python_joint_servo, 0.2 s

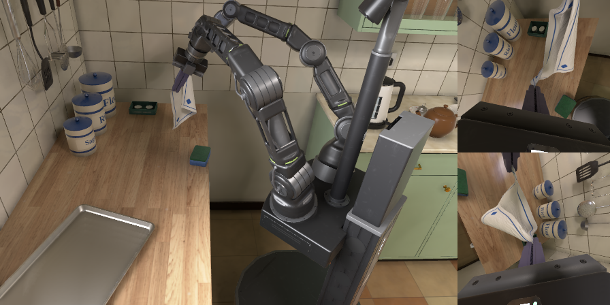R joints -20 40 10 46 -9 63 -112, 693 48 314, 49 48 -73, 52 51 69, 2. L joints -6 11 19 84 -42 74 -17, 578 198 274, 44 16 -88, -59 -69 -42, 2. Torso joints 526. Camera -315 967 824, 52 -63 -58, -75 -66 5
right.servo_j([-0.350, 0.690, 0.176, 0.798, -0.163, 1.104, -1.956])
right.gripper.move(0.002)
left.servo_j([-0.096, 0.197, 0.332, 1.458, -0.735, 1.296, -0.295])
left.gripper.move(0.002)
torso.move(0.526)

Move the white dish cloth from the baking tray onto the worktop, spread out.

right.servo_j([-0.303, 0.658, 0.179, 0.854, -0.152, 1.105, -1.991])
right.gripper.move(0.000)
left.servo_j([-0.257, 0.248, 0.258, 1.429, -0.791, 1.401, -0.234])
left.gripper.move(0.000)
